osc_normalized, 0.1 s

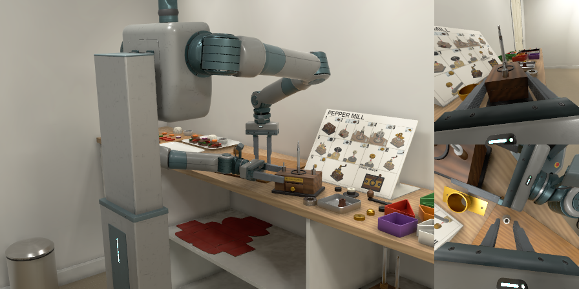R 538 101 70, 0 0 -100, -59 81 0, 37. L 492 -78 58, 40 -91 -9, -92 -40 0, 100. Base. Camera -842 -1400 607, 59 78 -22, 79 -61 -3

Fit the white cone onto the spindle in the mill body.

[-0.002, -0.001, -0.033, 0.000, 0.000, 0.000, 0.49, 0.000, 0.000, 0.000, 0.000, 0.000, 0.000, -0.41, 0.000, 0.000, 0.000]
